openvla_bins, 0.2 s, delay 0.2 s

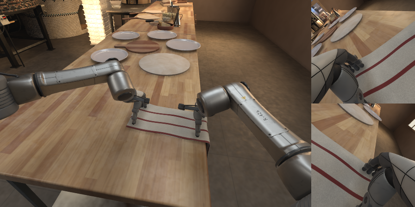R 175 86 701, -1 78 62, 25 -60 76, 98, tips 9 -5 134, 25 109 135, 7 109 136, -11 109 131. L -72 43 749, -1 78 62, -25 60 -76, 99, tips 9 7 133, 25 -109 135, 7 -109 135, -11 -109 132. Camera 512, 2 -79 -61

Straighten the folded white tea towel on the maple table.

128 128 128 128 128 128 238 128 128 128 128 128 128 128 128 128 128 128 128 128 128 128 128 128 128 243 128 128 128 128 128 128 128 128 128 128 128 128
